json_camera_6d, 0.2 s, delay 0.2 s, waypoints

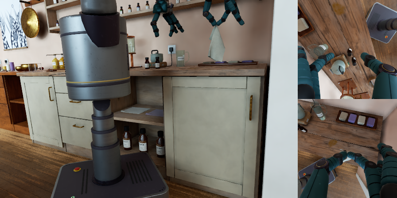R 414 -475 1256, 19 69 70, 96 1 -27, 0, tips 0 -15 233, 37 125 232, 0 11 235, -37 139 227. L 117 -509 1591, 9 97 21, -82 19 -55, 104, tips 0 68 232, 37 -160 210, 0 -65 234, -37 -164 207. Camera 992, -5 -98 -20
{"right": {"position": [0.414, -0.475, 1.256], "rotation": [0.194, -0.727, 0.659, 0.963, 0.011, -0.271], "gripper": 0.000, "thumb": [0.000, -0.015, 0.233], "index": [0.037, 0.125, 0.232], "middle": [0.000, 0.011, 0.235], "ring": [-0.037, 0.139, 0.227]}, "left": {"position": [0.117, -0.509, 1.591], "rotation": [0.570, 0.120, -0.813, -0.817, 0.189, -0.545], "gripper": 0.104, "thumb": [0.000, 0.068, 0.232], "index": [0.037, -0.160, 0.210], "middle": [0.000, -0.065, 0.234], "ring": [-0.037, -0.164, 0.207]}}

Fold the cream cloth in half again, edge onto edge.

{"right": {"position": [0.415, -0.475, 1.256], "rotation": [0.194, -0.724, 0.662, 0.962, 0.010, -0.271], "gripper": 0.001, "thumb": [0.000, 0.015, 0.217], "index": [0.037, 0.124, 0.232], "middle": [0.000, -0.033, 0.210], "ring": [-0.037, 0.143, 0.224]}, "left": {"position": [0.106, -0.510, 1.595], "rotation": [0.574, 0.132, -0.808, -0.816, 0.170, -0.552], "gripper": 0.105, "thumb": [0.000, 0.067, 0.232], "index": [0.037, -0.165, 0.205], "middle": [0.000, -0.065, 0.234], "ring": [-0.037, -0.163, 0.207]}}
